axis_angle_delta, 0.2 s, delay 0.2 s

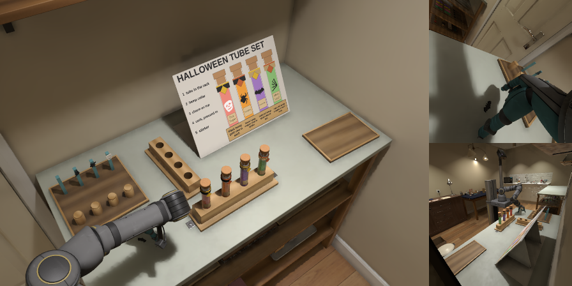R 454 -127 28, 4 3 -100, 79 61 5, 59, tips 12 -10 103, 12 85 105, 5 37 62. Base. Camera -73 -12 960, 55 -39 -74, -58 -82 0

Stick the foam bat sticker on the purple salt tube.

position: 0.1 0.2 -0.8; rotation: -0.42 0.73 -0.54 0.1; gripper: 2.7; thumb: 0.0 1.4 -0.6; index: 0.1 -1.8 -1.3
base: 0.0 0.0 0.0
